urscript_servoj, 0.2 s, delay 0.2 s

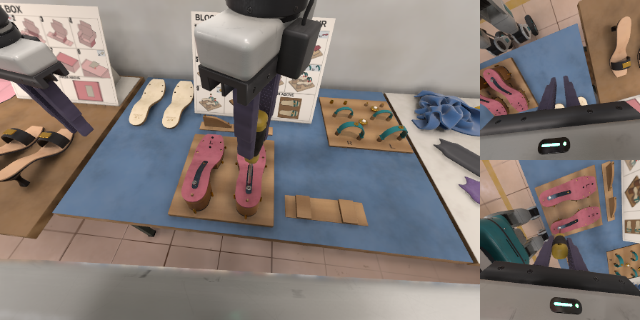R joints 113 15 -80 105 -65 99 33, 331 -8 248, 0 0 -100, 87 -50 0, 33. L joints 117 69 -102 107 103 -100 23, 410 360 181, 0 0 -100, 26 97 0, 19. Torso joints 355. Head 3 55. Camera 142 3 463, 57 3 -82, 5 -100 0
servoj([1.9671, 0.2661, -1.3942, 1.8264, -1.1290, 1.7289, 0.5828]) # right
rq_move(190) # right
servoj([2.0470, 1.2122, -1.7883, 1.8730, 1.7925, -1.7421, 0.3972]) # left
rq_move(217) # left
set_torso([0.355])
set_head([0.0481, 0.9579])

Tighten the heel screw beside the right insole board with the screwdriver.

servoj([1.9611, 0.2689, -1.3985, 1.8346, -1.1352, 1.7234, 0.5852]) # right
rq_move(255) # right
